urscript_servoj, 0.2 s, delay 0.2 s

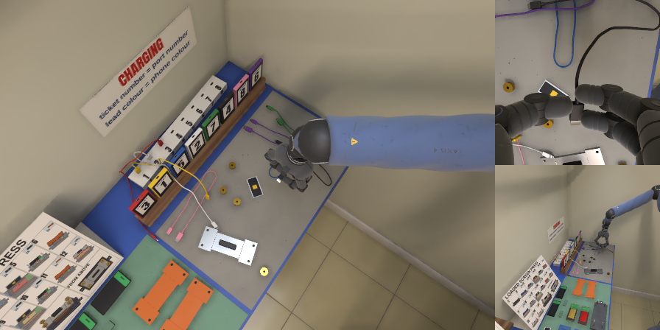R joints 35 132 -63 111 -56 20 -44, 249 -901 967, 5 -8 -100, -64 77 -9, 5, tips 0 -17 159, 15 7 161, -15 15 160. Torso joints 596. Base. Camera 427 -610 1880, -8 -35 -94, -98 19 1
servoj([0.6127, 2.3087, -1.1037, 1.9318, -0.9769, 0.3502, -0.7753])
rq_move(247)
set_thumb([0.000, -0.017, 0.159])
set_index([0.015, 0.007, 0.161])
set_middle([-0.015, 0.015, 0.160])
set_torso([0.596])
set_base([0.000, 0.000, 0.0000])

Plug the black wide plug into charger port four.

servoj([0.6457, 2.4948, -1.1416, 2.1923, -0.8358, 0.2853, -1.3884])
rq_move(255)
set_thumb([0.000, -0.009, 0.155])
set_index([0.015, 0.000, 0.157])
set_middle([-0.015, 0.009, 0.158])
set_base([0.000, 0.000, -0.0005])
